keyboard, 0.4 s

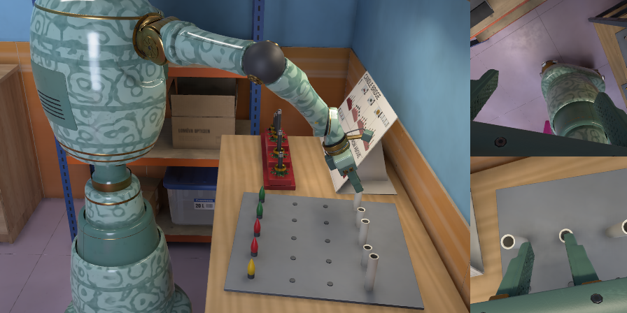R 344 717 1213, 50 87 -2, -3 0 -100, 36. L -297 638 1891, 0 100 0, 73 0 -69, 110. Base. Camera 849, 1 47 88, 100 -1 0

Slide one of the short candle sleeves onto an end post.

R> d9 f25 s20
